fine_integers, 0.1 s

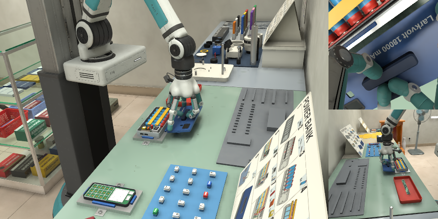R 499 -82 803, 1 0 -100, 98 19 1, 14, tips 0 -16 134, 94 -31 143, 8 12 132, -7 12 132, -92 -30 144. Base. Camera 972 -1015 1343, -46 77 -44, 87 48 -7
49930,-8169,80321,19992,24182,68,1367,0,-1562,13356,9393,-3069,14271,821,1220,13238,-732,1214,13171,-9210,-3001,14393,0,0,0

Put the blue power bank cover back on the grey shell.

47490,-9285,81991,20052,24143,57,26,0,-719,12642,8939,-2884,14551,526,570,12744,-603,604,12838,-8966,-2927,14524,11,8,-1
